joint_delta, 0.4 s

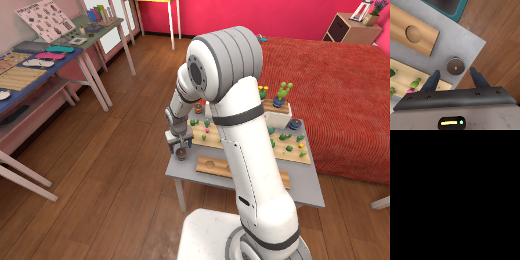R joints -39 34 116 -1 31 9, 429 299 84, 0 0 -100, -51 86 -1, 74. Torso joints 505. Base. Camera -1 162 752, 63 10 -77, 16 -99 0

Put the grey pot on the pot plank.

R500509498500493500495 B500500500
